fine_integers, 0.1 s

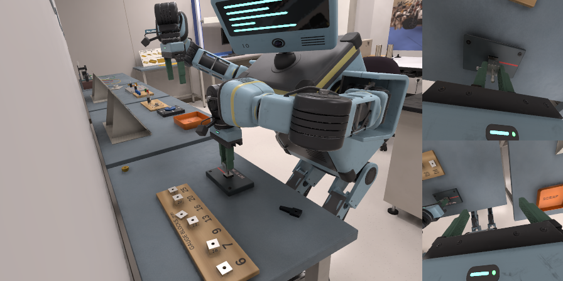R 438 -228 299, 0 -1 -100, 0 -100 1, 110. L 414 54 65, 1 -1 -100, -1 -100 1, 23. Base. Camera 760 687 439, -40 -84 -38, -88 46 -10
43784,-22752,29880,31320,-3,-44,11000,41358,5434,6544,31340,-90,95,2347,0,0,0

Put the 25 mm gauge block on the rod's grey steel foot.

43795,-22765,29853,31320,-8,-52,11000,41359,5435,5044,31333,-93,85,0,-14,-11,-1
